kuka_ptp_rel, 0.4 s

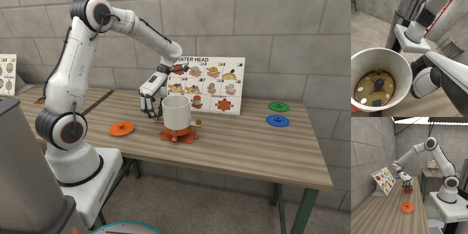R joints 30 28 98 -34 115 155, 408 -212 105, -9 -3 -100, -73 68 5, 12, tips 16 47 175, 34 81 178, 8 81 177, -14 61 80, -31 59 72. Torso joints 524. Base. Camera -460 -455 627, 84 15 -52, 13 -99 -7

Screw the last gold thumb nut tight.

PTP_REL {A1 -0.16, A2 -0.01, A3 -0.22, A4 -0.46, A5 0.52, A6 -0.21}
GRIP(0.0)
